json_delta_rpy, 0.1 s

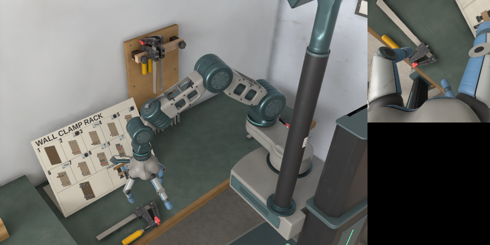R 300 441 111, -2 -1 -100, 16 -99 1, 105, tips 0 -62 157, 124 0 138, 0 62 158, -124 0 138. Base. Camera -533 855 1119, 65 -45 -61, -57 -82 0

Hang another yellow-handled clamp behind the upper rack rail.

{"arm": {"position": {"x": -0.6, "y": 1.5, "z": -5.0}, "rotation": {"roll": 0.0, "pitch": 0.0, "yaw": -2.7}}}
